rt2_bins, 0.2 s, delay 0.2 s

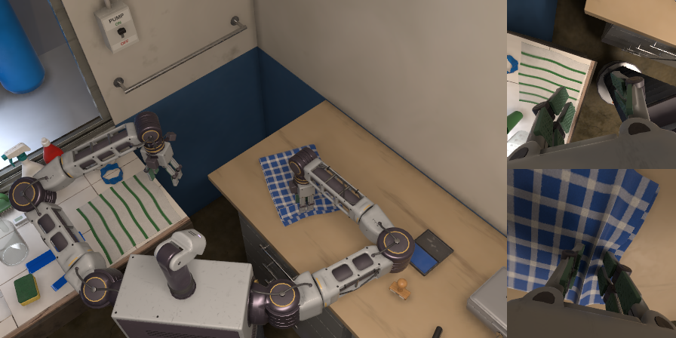R 523 -279 23, -1 -1 -100, -93 -38 1, 35. L 452 172 236, 0 0 -100, -19 -98 0, 74. Camera -521 -360 1552, 61 15 -78, 13 -99 -8

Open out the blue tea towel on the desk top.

0 127 128 128 127 127 128 193 128 128 128 128 128 128 87
